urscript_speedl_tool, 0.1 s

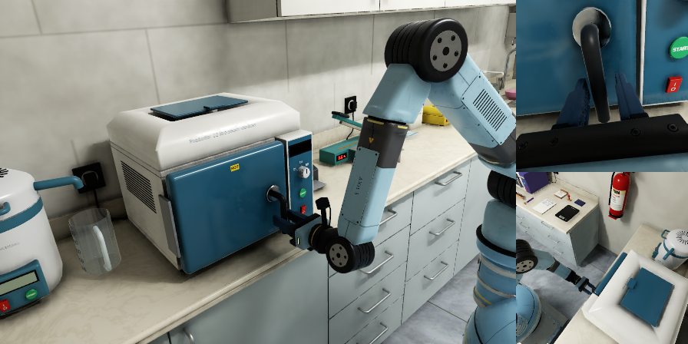R 33 475 845, -61 0 79, 79 -4 61, 36. Camera 567, -3 37 93, 100 8 0

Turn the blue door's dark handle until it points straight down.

speedl(in_tool([0.004, 0.000, -0.069, -0.02, 0.04, 0.05]), a=5)
rq_move(48)
